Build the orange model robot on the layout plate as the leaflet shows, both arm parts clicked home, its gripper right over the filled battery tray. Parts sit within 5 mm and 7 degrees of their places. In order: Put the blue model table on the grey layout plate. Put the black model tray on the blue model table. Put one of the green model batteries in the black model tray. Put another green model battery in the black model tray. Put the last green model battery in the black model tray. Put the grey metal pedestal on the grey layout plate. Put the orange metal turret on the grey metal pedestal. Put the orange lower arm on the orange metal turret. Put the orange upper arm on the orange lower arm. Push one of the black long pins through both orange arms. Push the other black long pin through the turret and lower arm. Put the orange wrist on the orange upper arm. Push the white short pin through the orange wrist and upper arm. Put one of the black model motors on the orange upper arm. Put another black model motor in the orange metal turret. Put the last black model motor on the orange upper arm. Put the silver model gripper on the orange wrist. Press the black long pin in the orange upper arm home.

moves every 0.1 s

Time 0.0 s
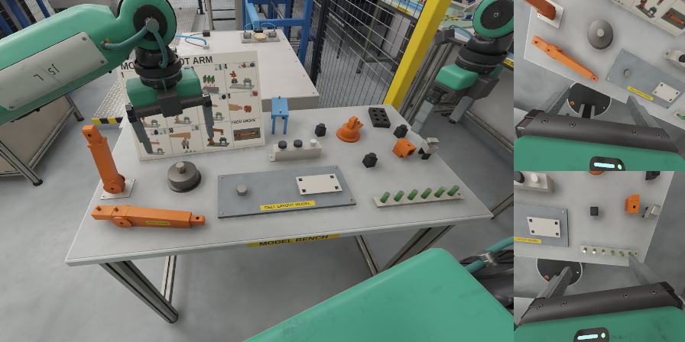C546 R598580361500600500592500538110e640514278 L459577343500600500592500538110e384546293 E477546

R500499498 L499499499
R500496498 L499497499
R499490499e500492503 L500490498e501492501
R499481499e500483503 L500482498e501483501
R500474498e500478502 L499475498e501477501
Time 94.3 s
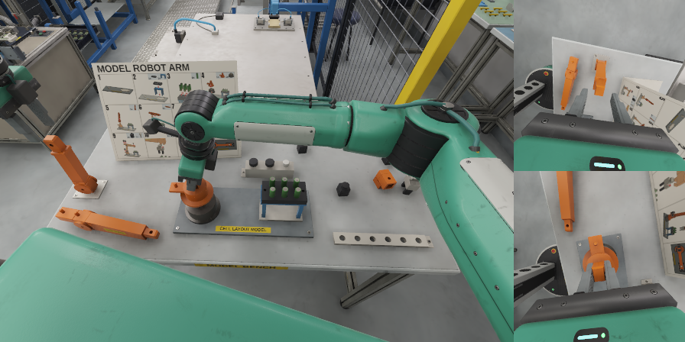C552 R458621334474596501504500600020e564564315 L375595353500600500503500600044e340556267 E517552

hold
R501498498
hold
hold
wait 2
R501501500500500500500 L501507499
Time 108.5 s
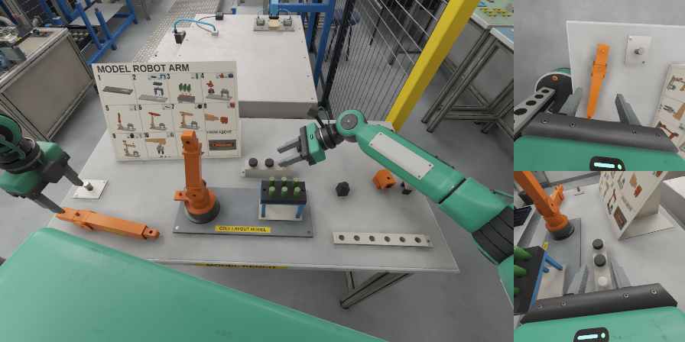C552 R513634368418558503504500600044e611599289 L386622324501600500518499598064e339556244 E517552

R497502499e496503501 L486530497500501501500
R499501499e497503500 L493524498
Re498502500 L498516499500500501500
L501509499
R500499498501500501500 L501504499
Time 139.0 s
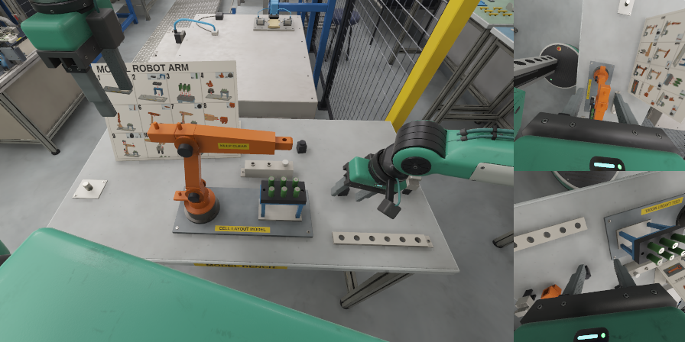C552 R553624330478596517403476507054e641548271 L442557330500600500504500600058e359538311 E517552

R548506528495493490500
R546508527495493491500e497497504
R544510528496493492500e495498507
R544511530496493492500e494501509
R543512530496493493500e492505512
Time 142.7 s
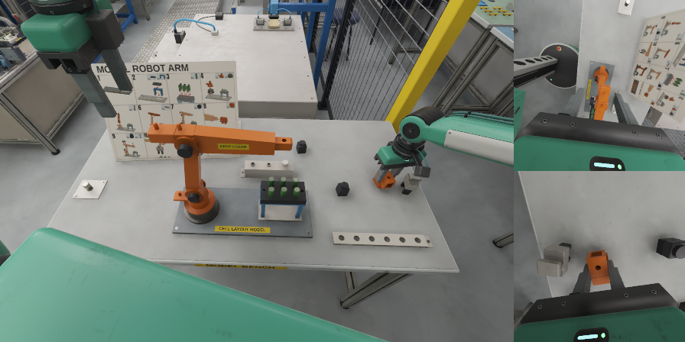C552 R594648358500600500401500485029e634557281 L442557330500600500504500600058e359538311 E517552

R498484498500509500500
R497483497500513500500
R493482496500516500500
R489481494500518500500e499489501 Le501500501
R484481493500518500500e497487503
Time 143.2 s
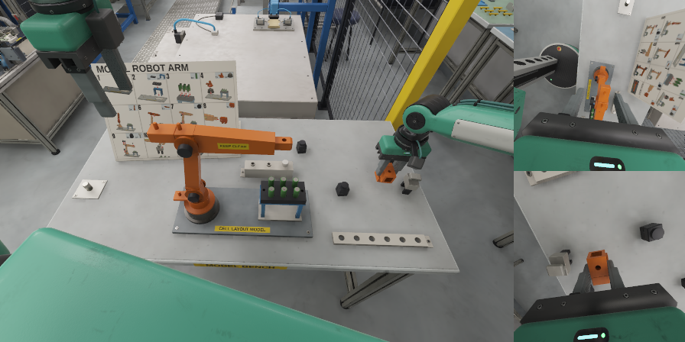C552 R591639356500600500401500513029e635552280 L442557330500600500504500600058e359537311 E517552

R480481491500518500500
R476481490500519500500
R474480489500519500500
R471479489500518500500
R469479488500518500500
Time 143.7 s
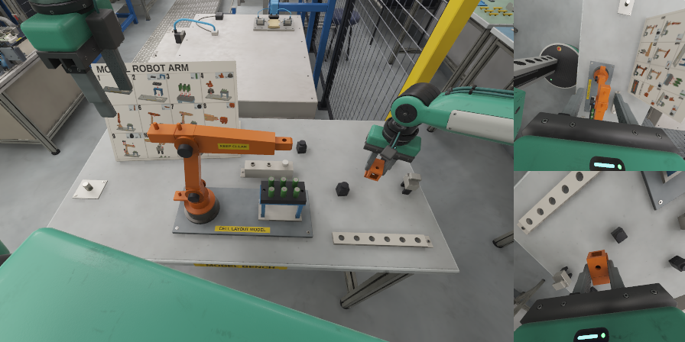C552 R577629351501600501411500545029e633546281 L442557330500600500504500600058e359537311 E517552

R468477487500519500500e490486509
R467474486500519500500e489483509
R466471485500518500500e488482509
R464470485499518500500e486482510
R464468485499519500500e484479510
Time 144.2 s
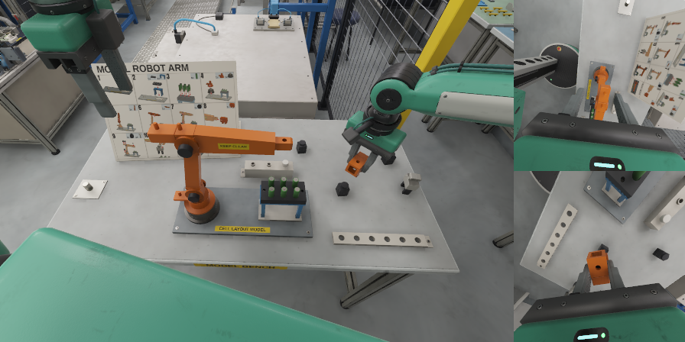C552 R558614344501600500432501573029e628537286 L442557330500600500504500600058e359537311 E517552

R465467484499519500500
R467467485500518500500
R468468485500518500500
R470469486500519500500
R473472486500519501500
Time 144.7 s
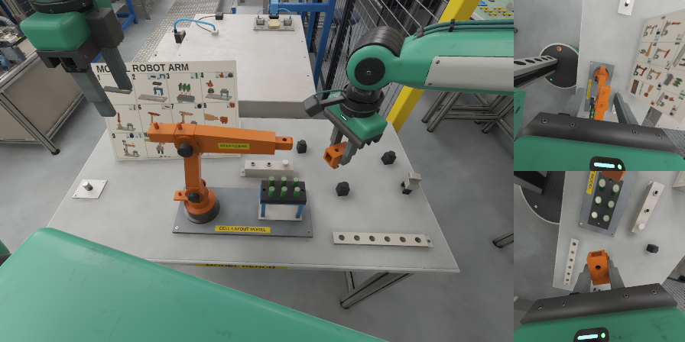C552 R541598337502600500461501592029e619526290 L442557330500600500504500600058e359537311 E517552

R476475488500518501500e485481504
R479477490500518501500
R480480491500518501500
R481485492500517501500
R485489495501515500500
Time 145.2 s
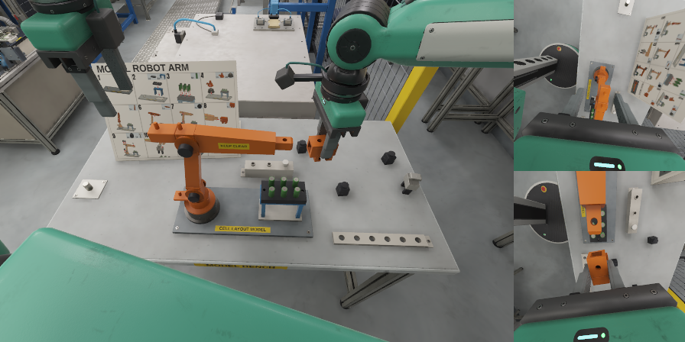C552 R530588333500600500492500600029e612517291 L442557330500600500504500600058e359537311 E517552

R489493497500512500500
R491496498500508501500
R492498498500505501500
R494499498
R496499499501501500500e495497502
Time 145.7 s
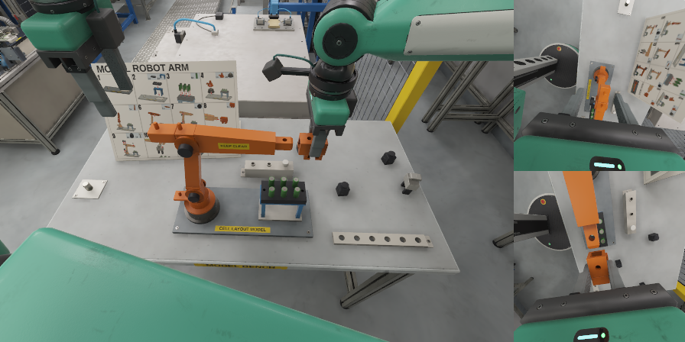C552 R525587332500600500503500600029e608515293 L442557330500600500504500600058e359537311 E517552

Re497498501
R500499498500500500500
hold
hold
R496499499
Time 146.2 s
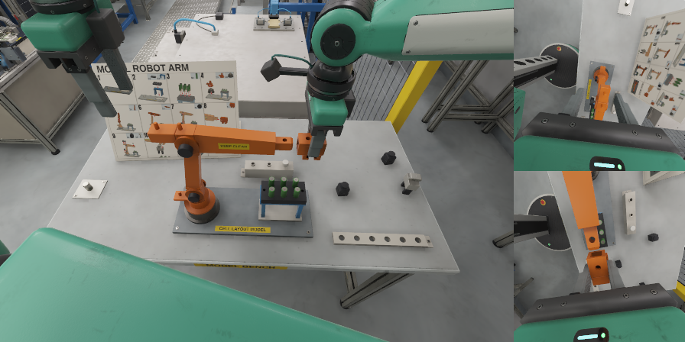C552 R525587332500600500504500600029e607514293 L442557330500600500504500600058e359537311 E517552

R492499499
R491499499
R492499499
R494499498
R496499498
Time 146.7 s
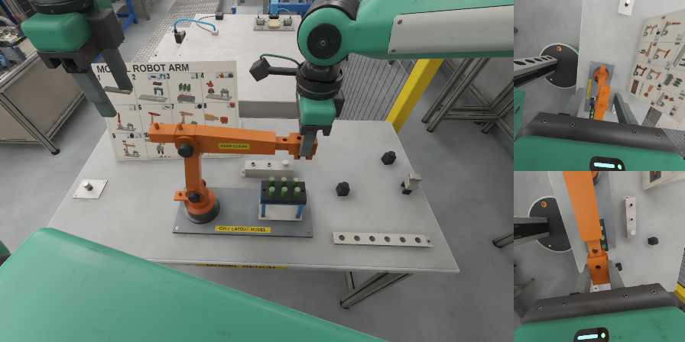C552 R520586332500600500504500600029e604514295 L442557330500600500504500600058e359537311 E517552

hold
hold
R500499499
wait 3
R495500499
R490500499e490499505
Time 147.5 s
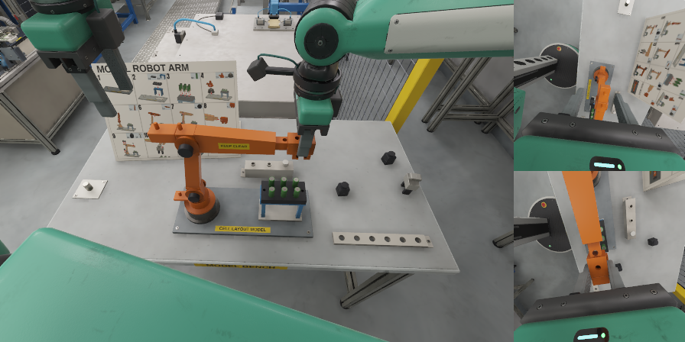C552 R519587333500600500504500600029e603514296 L442557330500600500504500600058e359537311 E517552

R487499499e488498505
R488499499e489499505
R491499499e491501505
R495499499e495501503
Re497501502
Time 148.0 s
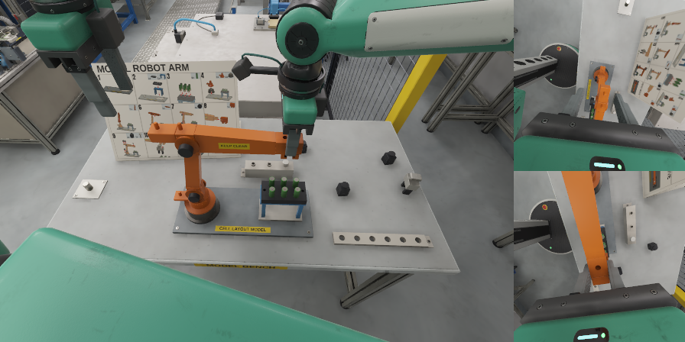C552 R514586333500600500504500600029e598513298 L442557330500600500504500600058e359537311 E517552

hold
hold
hold
R499500499500500500518
hold
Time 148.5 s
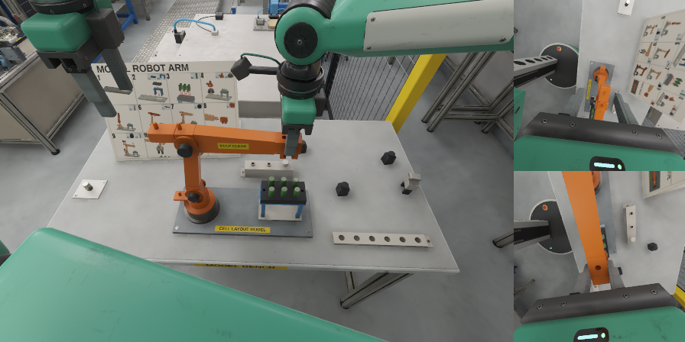C552 R513586333500600500503500600035e598513298 L442557330500600500504500600058e359537311 E517552

hold
hold
R502497498
R502489498
R501481499
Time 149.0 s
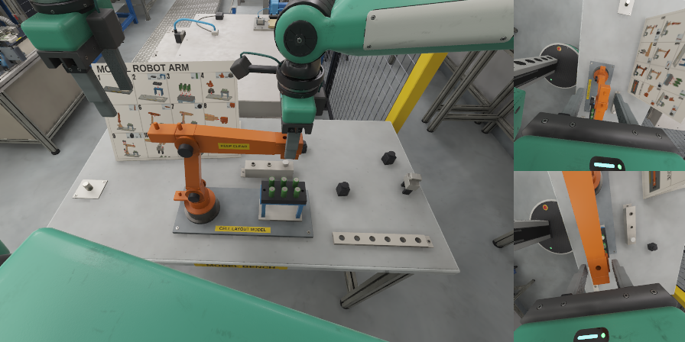C552 R513585333500600500504500600047e598513298 L442557330500600500504500600058e359537311 E517552

R501478501500501500500
R503478505499502499490
R505481516499505498500e492493500
R506487528498508498500e486497505
R507500537498510498500e484507511
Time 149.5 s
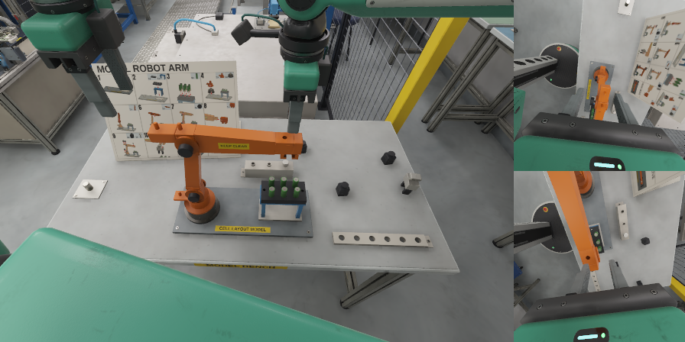C552 R515575340502600498511502599037e595509297 L442557330500600500504500600058e359537311 E517552

R508512541498512499500e485515514
R509526540498514500500e487521515
R508536535499515501500e489525515
R507545529501514501500e492529515
R505550522502512501500e494530514
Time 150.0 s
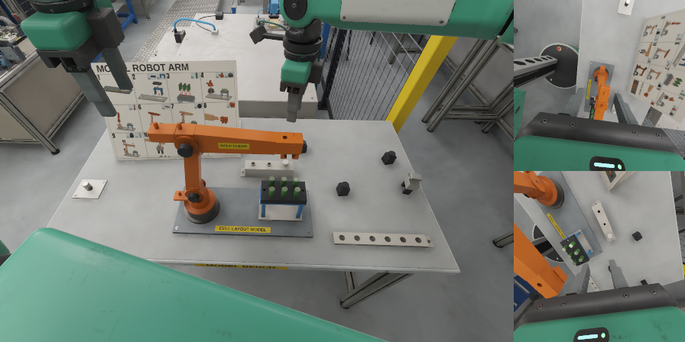C552 R518590360501600494535505594037e589520304 L443557330500600500504500600058e359537311 E517552

R503554515502510501500e495530512
R502555510503509501500e496529510
R501555506503508500500e495528509
R501553504503506500500e493527509
R500546502503505500500e495526507
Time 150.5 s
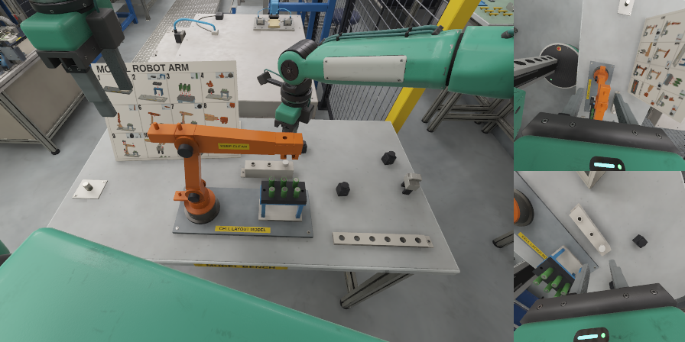C552 R519619366500600497549502587037e587535310 L442557330500600500504500600058e359537310 E517552

R500538501503504500500e495523506
R500527500502503500500
R500517499501502500500
R501510499
R501505499
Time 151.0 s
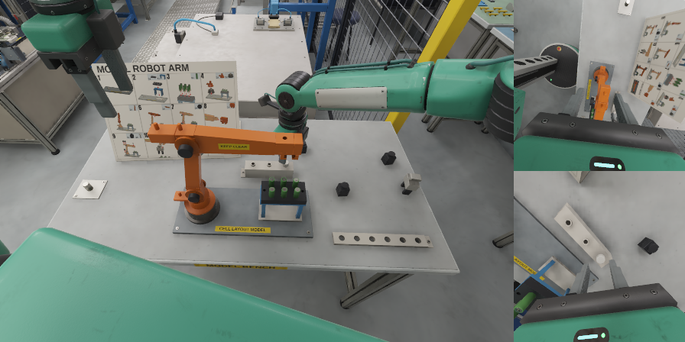C552 R519633367500600500553500585037e585543311 L442557330500600500504500600058e359537310 E517552

R501502499
hold
hold
hold
R501507499
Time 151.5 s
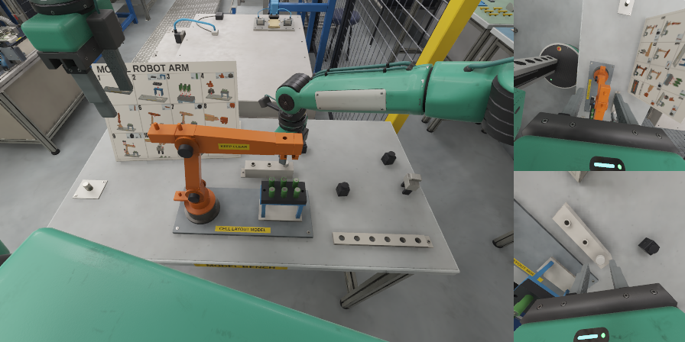C552 R519634367500600500553500585037e585543311 L442557330500600500504500600058e359537310 E517552

R502515500
R502518500
R501514500e495509502
R500509499
R500505499
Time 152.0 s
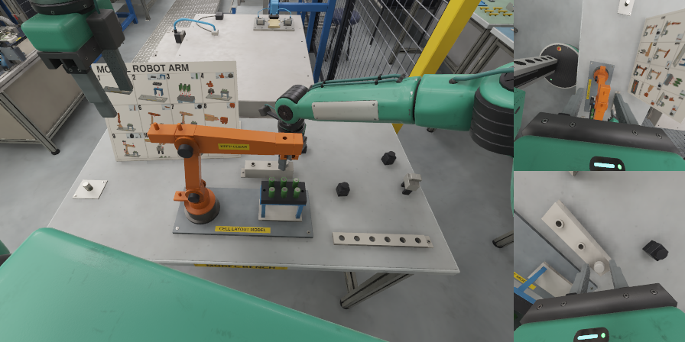C552 R519642367500600500553500585037e584548312 L442557330500600500504500600058e359537310 E517552

hold
hold
R501499499501500500462
hold
hold
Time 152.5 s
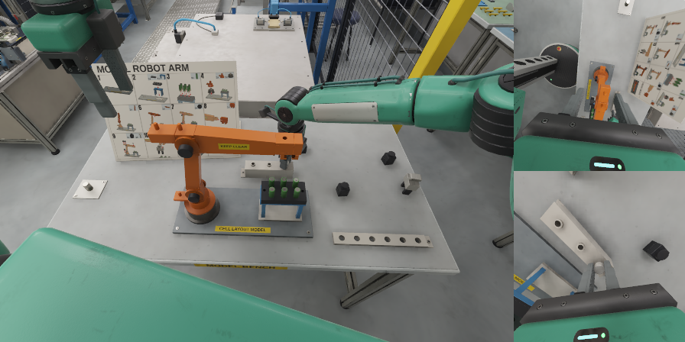C552 R519642368500600501553500585018e584548312 L442557330500600500504500600058e359537311 E517552

hold
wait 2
R501489499
R501478498
R501466498499499500500
R501458496498496501500e504478496
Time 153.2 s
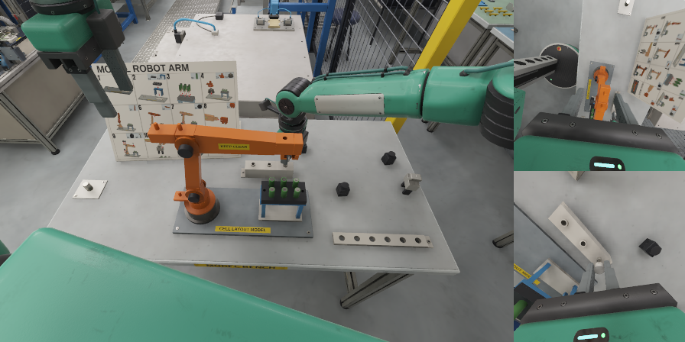C552 R520635367500600500553500585018e586544311 L442557330500600500504500600058e359537310 E517552

R500450492496493502500e505475495
R499446488495491502500e506476494
R499444486495490501500e506477493
R498445486497490501500e504477493
R497445489500492500500e502474492
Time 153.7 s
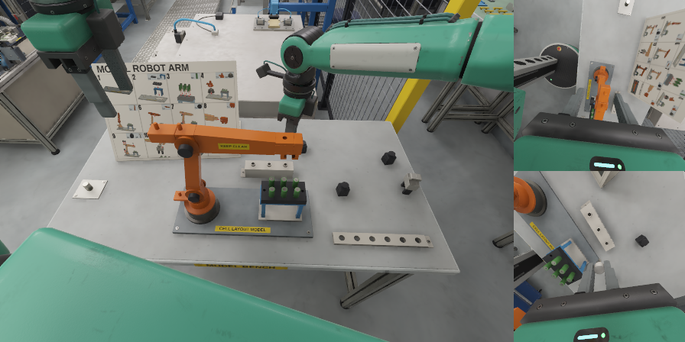C552 R519606362498600493538507592018e589529307 L442557330500600500504500600058e359537310 E517552

R496446491502494499500e500472491
R494447487504494499500e500470489
R492450480505494499500e502470487
R492454471504493499500e504472486
R491459464502491500500e506476486
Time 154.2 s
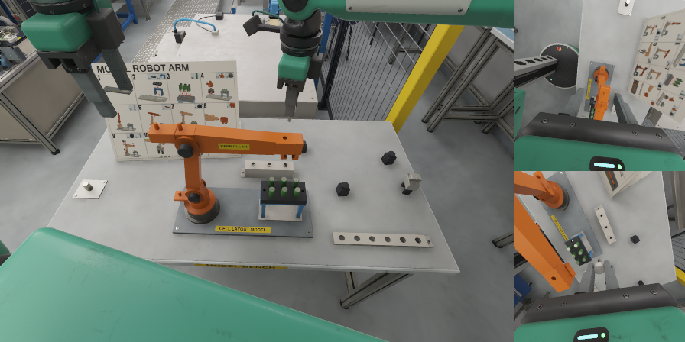C552 R515580354500600500527500596018e591513301 L442557330500600500504500600058e359537311 E517552

R492466460501489500500e507480486
R493472459500489500500e507484488
R495480463499489500500e507490491
R496489471499490500500e505495495
R498499482499493501500e503501499
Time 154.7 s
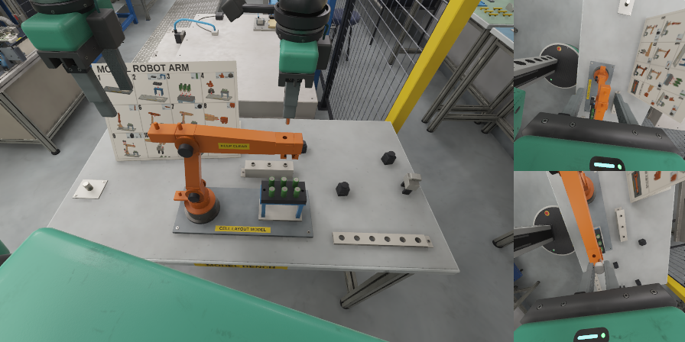C552 R511567335500600501508499600018e595505294 L442557330500600500504500600058e359537311 E517552

R499505491499495501500
R501506496
R501504498
R501502499
R500501499
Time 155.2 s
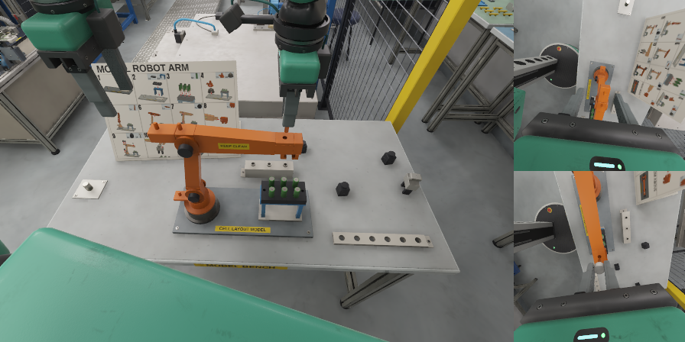C552 R511569333499600500503500600018e596506295 L442557330500600500504500600058e359537311 E517552

hold
hold
hold
R501503498
R500507498500500499500
R500508499
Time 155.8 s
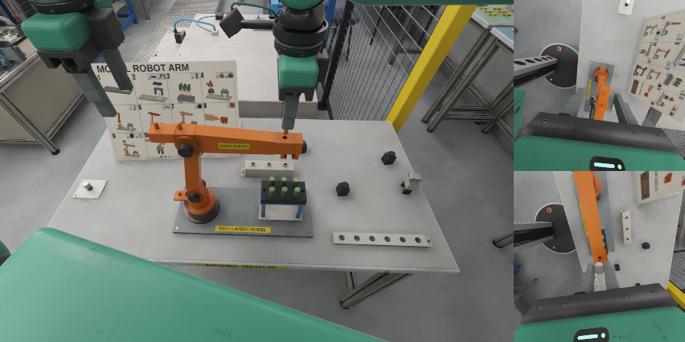C552 R511571333500600500503500600018e596507295 L442557330500600500504500600058e359537311 E517552

R500507499
R501507499
R502507499
R502505498
R501502498
